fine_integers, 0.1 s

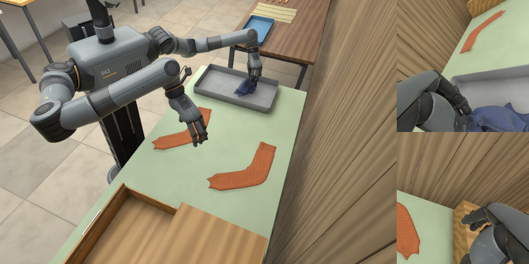R 503 46 335, 0 0 -100, 100 0 0, 96, tips 17 -13 122, 29 106 123, 6 107 125, -18 107 121. L 251 688 108, 6 -5 -100, -91 41 -7, 0, tips 17 -41 122, 24 -57 124, 6 -58 124, -13 -52 121. Base. Camera 971 -325 988, -51 43 -75, 65 76 0
50306,4582,33523,22210,22218,2,9600,1683,-1270,12193,2906,10595,12350,560,10699,12462,-1797,10678,12109,25130,68803,10777,-16944,26164,-1101,30,1728,-4052,12205,2441,-5709,12435,560,-5757,12447,-1304,-5234,12120,0,0,0

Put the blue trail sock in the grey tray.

50336,4587,33515,22212,22216,-4,9600,1682,-1267,12195,2905,10593,12351,560,10697,12462,-1797,10676,12109,24673,69683,6958,-17105,26187,-551,0,1875,-5380,11688,2348,-4782,12118,560,-5261,12234,-1312,-5227,12121,1,0,4
